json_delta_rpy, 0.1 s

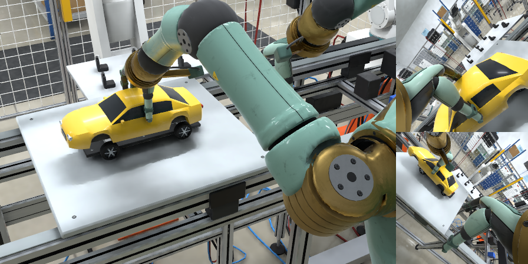R 391 39 205, 0 0 -100, 100 0 0, 81, tips 13 -10 103, 18 89 104, 3 89 105. L 592 211 133, 22 0 -97, -97 -1 -22, 81, tips 13 14 102, 18 -81 107, 3 -81 106. Camera -222 491 627, 74 -37 -56, -45 -89 0

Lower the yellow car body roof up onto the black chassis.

{"right": {"position": {"x": -0.7, "y": 0.4, "z": 0.3}}, "left": {"position": {"x": 8.3, "y": -6.1, "z": -2.3}, "grip": 0.83}}
